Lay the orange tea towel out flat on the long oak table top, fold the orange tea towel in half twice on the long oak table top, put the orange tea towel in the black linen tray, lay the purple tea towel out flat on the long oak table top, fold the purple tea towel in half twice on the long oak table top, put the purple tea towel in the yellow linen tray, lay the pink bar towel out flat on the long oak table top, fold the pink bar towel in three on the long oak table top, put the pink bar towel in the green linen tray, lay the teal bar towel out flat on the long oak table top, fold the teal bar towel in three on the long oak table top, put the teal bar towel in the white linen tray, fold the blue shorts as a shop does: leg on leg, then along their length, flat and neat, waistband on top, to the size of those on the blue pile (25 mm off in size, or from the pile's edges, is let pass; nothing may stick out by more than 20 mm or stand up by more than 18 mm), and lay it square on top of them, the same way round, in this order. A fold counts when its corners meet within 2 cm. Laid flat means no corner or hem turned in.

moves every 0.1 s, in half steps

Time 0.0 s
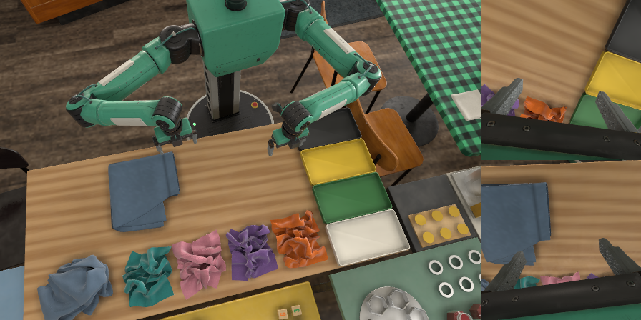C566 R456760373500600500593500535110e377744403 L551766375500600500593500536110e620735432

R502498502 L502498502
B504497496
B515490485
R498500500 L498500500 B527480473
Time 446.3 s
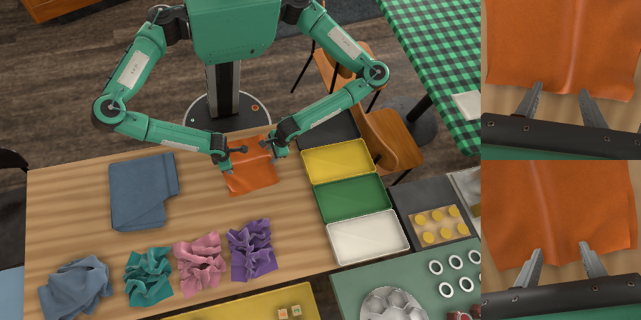C566 R500819380520598504523500403054e406724385 L544819392479598495477500597054e633745441

R498534502 L498532500
R498530500500498498500 L498530500
R498516502 L498518500
R498508502500500500497
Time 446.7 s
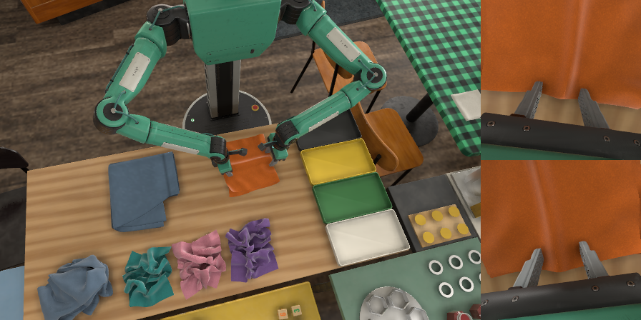C566 R500824380521598505524500403054e406727385 L544824391479598495477500597054e632747440

R500508502500500500490
hold
R500508502500500500509
hold
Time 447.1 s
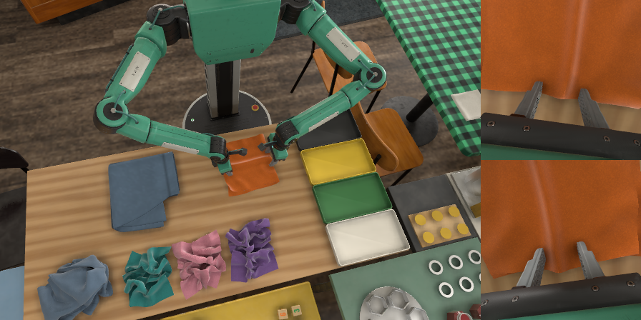C566 R500824380521598505523500403053e406728385 L544824391479598495477500597054e632747440

hold
R498508502500500500497 L500508502500500500497
hold
R500508502500500500497 L500508504500500500497
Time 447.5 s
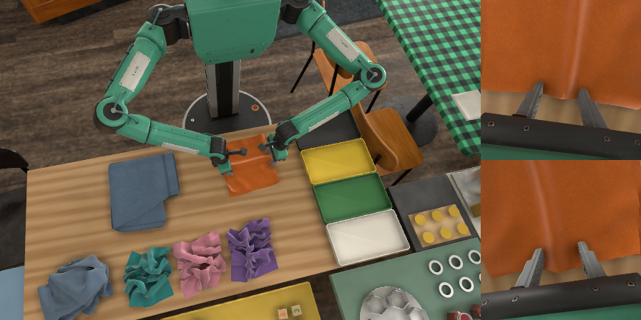C566 R500824380521598505523500403051e406728385 L544824391479598495477500597052e632747440

hold
R498508502500500500497 L500508502500500500497
hold
R498508502500500502497 L500508502500500498497
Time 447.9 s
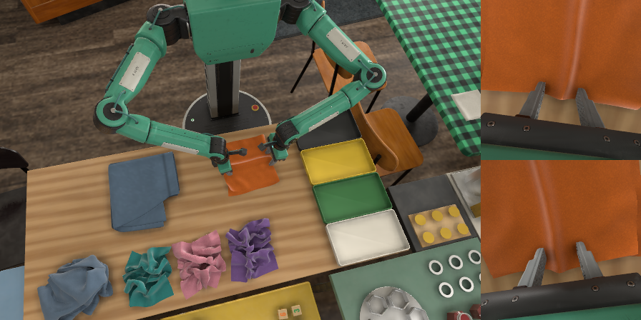C566 R500824380521598505523500403046e406728385 L544824391479598495477500597046e632748440

hold
R500508502500500500497 L500508504500500500497
hold
R498508502500500500497 L500508504502500500497
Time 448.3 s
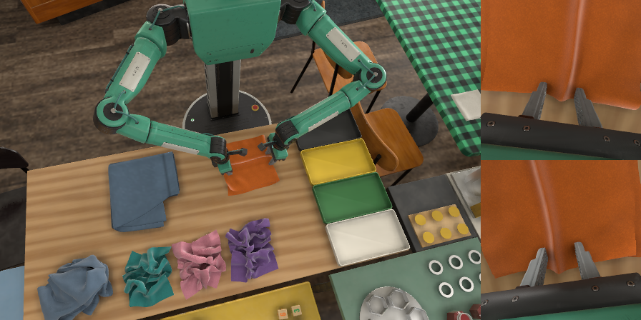C566 R500824380520598505523500403041e406728385 L544824391480598495477501597041e632747440

hold
R500508502500500500497 L500508502500500500497
hold
R498508502500500500497 L500508504502500500497
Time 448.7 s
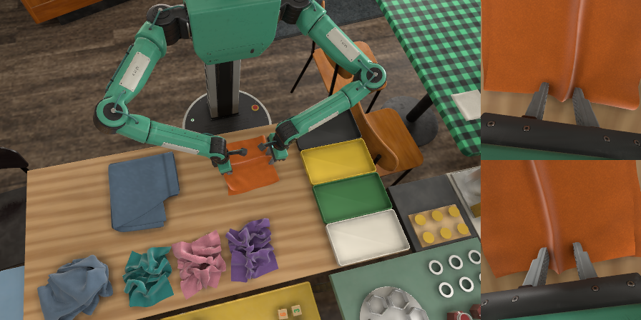C566 R500824380521598505523500403036e406728385 L544824391480598495477501597036e632748440

hold
R500508502500500500497 L500508504500500500497
hold
R498508502500500502497 L500508504502500498497
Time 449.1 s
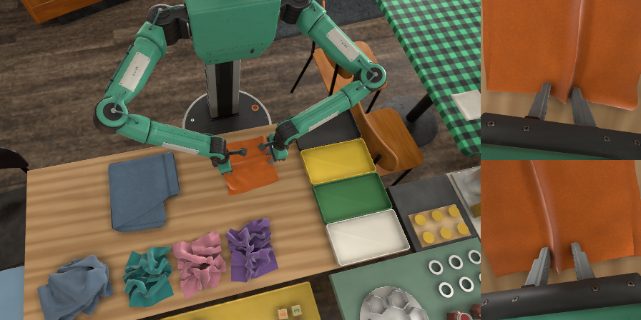C566 R500824380521598505523500403032e406728385 L544824391479598494477501597031e632748441

hold
R500508502500500500497 L500508502500500500497
hold
R498508502500500500497 L500508502500500500497
